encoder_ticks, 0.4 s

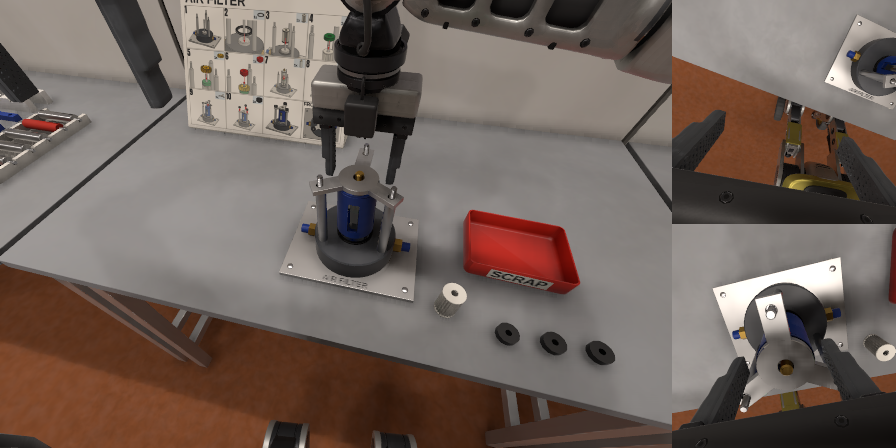R joints 99 14 -88 90 -81 95 -95, 424 0 170, 0 0 -100, -14 -99 0, 72. L joints -15 134 43 113 -43 90 -134, 331 229 314, 0 0 -100, 0 -100 0, 110. Torso joints 400. Base. Head 5 50. Camera 117 7 418, 64 6 -77, 9 -100 0
3180,2207,1051,3076,1127,3125,966,72,1874,3573,2539,3333,1555,3071,522,110,400,0,0,2048,2104,2617

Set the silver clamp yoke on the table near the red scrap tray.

3180,2207,1052,3076,1128,3125,965,40,1874,3573,2539,3333,1555,3071,522,110,400,0,0,2048,2104,2616
